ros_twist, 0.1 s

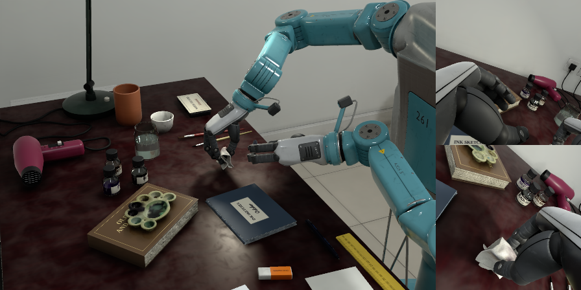R 513 -301 33, 0 5 -100, 99 -15 -1, 0, tips 15 36 124, 21 51 125, 4 52 125. L 486 -137 144, 27 -88 -40, -96 -26 -7, 38, tips 15 -21 124, 21 -73 125, 4 -73 125. Camera 923 713 698, -32 -81 -50, -93 37 0

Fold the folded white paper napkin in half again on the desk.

right_twist: {linear: {x: 0.015, y: -0.007, z: 0.042}, angular: {x: 0.49, y: -0.03, z: 0.38}}
right_gripper: {position: 0.000}
right_thumb: {thumb_x: 0.000, thumb_y: 0.000, thumb_z: 0.000}
right_index: {index_x: 0.000, index_y: 0.000, index_z: 0.000}
right_middle: {middle_x: 0.000, middle_y: 0.000, middle_z: 0.000}
left_twist: {linear: {x: 0.023, y: -0.110, z: -0.060}, angular: {x: 0.00, y: 0.00, z: 0.00}}
left_gripper: {position: 0.038}
left_thumb: {thumb_x: 0.000, thumb_y: 0.000, thumb_z: 0.000}
left_index: {index_x: 0.000, index_y: 0.000, index_z: 0.000}
left_middle: {middle_x: 0.000, middle_y: 0.000, middle_z: 0.000}
